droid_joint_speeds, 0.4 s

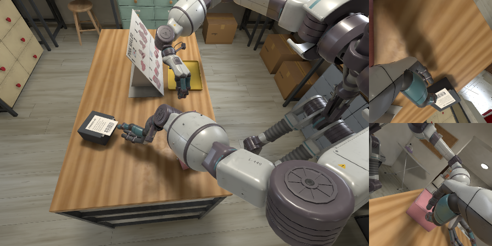R joints 108 73 -99 106 -33 58 81, 582 -256 959, 7 41 -91, -22 90 39, 8, tips 21 43 154, 30 72 155, 6 73 154. L joints 116 15 -116 88 -135 38 71, 865 -157 902, 83 -53 -17, 15 -9 98, 33, tips 22 -31 153, 30 -85 155, 6 -85 155. Torso joints 457. Base. Camera 774 295 1574, -21 -52 -83, -96 29 6

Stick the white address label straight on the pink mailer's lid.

[0.01, 0.00, 0.00, 0.01, 0.00, 0.00, 0.01, 0.93, 0.000, 0.000, 0.000, 0.000, 0.000, 0.000, 0.000, 0.000, 0.000, -0.05, -0.18, 0.00, -0.33, 0.05, -0.12, -0.07, 0.72, 0.000, 0.000, 0.000, 0.000, 0.000, 0.000, 0.000, 0.000, 0.000, -0.002, 0.000, 0.000, 0.000]
